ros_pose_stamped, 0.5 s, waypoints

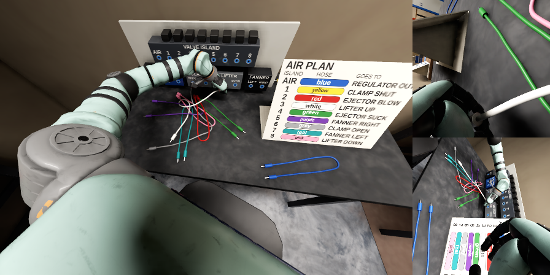R 363 -271 292, 33 -9 -94, 25 97 0, 13, tips 14 22 90, 14 58 91, 5 36 62. L 594 261 44, 44 17 -88, -7 99 15, 0, tips 14 -34 91, 16 -41 91, 5 -38 53. Base. Head 30 56. Camera 100 35 536, 41 28 -87, 50 -87 -5
right_pose: {position: {x: 0.3629, y: -0.2709, z: 0.2917}, orientation: {x: 0.123, y: 0.977, z: -0.022, w: 0.174}}
right_gripper: {position: 0.0130}
right_thumb: {thumb_x: 0.0138, thumb_y: 0.0215, thumb_z: 0.0902}
right_index: {index_x: 0.0141, index_y: 0.0578, index_z: 0.0914}
right_middle: {middle_x: 0.0051, middle_y: 0.0365, middle_z: 0.0624}
left_pose: {position: {x: 0.5942, y: 0.2607, z: 0.0443}, orientation: {x: -0.018, y: 0.970, z: 0.082, w: 0.230}}
left_gripper: {position: 0.0000}
left_thumb: {thumb_x: 0.0142, thumb_y: -0.0337, thumb_z: 0.0907}
left_index: {index_x: 0.0165, index_y: -0.0413, index_z: 0.0914}
left_middle: {middle_x: 0.0053, middle_y: -0.0378, middle_z: 0.0528}
base: {forward: 0.0000, left: 0.0000, turn_left: 0.000}
head: {pan: 0.522, tilt: 0.977}

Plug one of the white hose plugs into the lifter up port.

right_pose: {position: {x: 0.3626, y: -0.2710, z: 0.2918}, orientation: {x: 0.123, y: 0.977, z: -0.022, w: 0.174}}
right_gripper: {position: 0.0128}
right_thumb: {thumb_x: 0.0141, thumb_y: 0.0220, thumb_z: 0.0897}
right_index: {index_x: 0.0137, index_y: 0.0577, index_z: 0.0915}
right_middle: {middle_x: 0.0055, middle_y: 0.0364, middle_z: 0.0620}
left_pose: {position: {x: 0.5927, y: 0.2588, z: 0.0450}, orientation: {x: 0.150, y: 0.951, z: 0.127, w: 0.238}}
left_thumb: {thumb_x: 0.0162, thumb_y: -0.0434, thumb_z: 0.0855}
left_index: {index_x: 0.0173, index_y: -0.0339, index_z: 0.0860}
left_middle: {middle_x: 0.0053, middle_y: -0.0384, middle_z: 0.0523}
